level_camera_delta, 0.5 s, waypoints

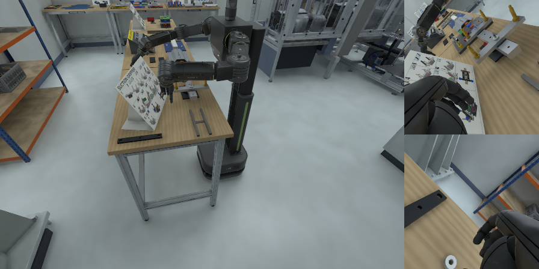R -487 623 1434, 1 100 0, -95 1 -31, 22, tips 13 15 90, 14 63 92, 5 37 63, -8 34 55, -18 32 50. L -149 503 830, 0 100 0, 23 0 -97, 64, tips 12 -1 105, 17 -77 105, 4 -77 105, -11 -78 102, -23 -79 90. Base. Camera 1595, 1 67 74, 100 -2 0

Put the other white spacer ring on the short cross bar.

R474543504500509501501m500500500r500500500l500500500 L500500500500500500500t500500500i500500500m500500500r500500500l500501501 B500500500
